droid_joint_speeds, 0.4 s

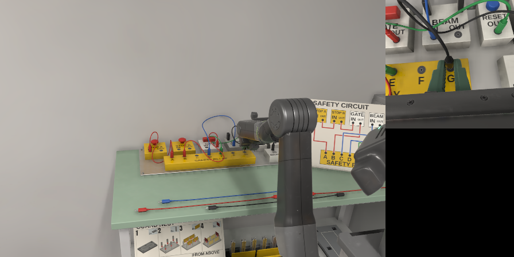R joints 0 30 81 0 25 0, 707 -66 915, 70 0 -72, 0 -100 0, 13. Torso joints 275. Base. Camera -498 411 1575, 89 -17 -41, -18 -98 2

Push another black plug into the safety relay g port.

[0.00, 0.05, 0.07, -0.01, -0.12, 0.01, 1.00, 0.000, 0.000, 0.000, 0.000]
